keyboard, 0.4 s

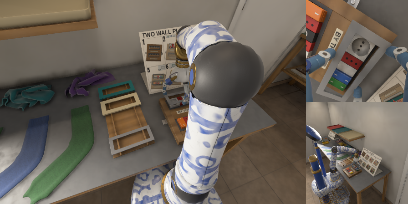R 121 463 431, 2 99 -16, -31 16 94, 103, tips 0 -51 147, 54 33 146, -54 33 146. Base. Head -16 50. Camera 535, 0 77 64, 100 0 0

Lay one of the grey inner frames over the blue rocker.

> f5 k1 x15
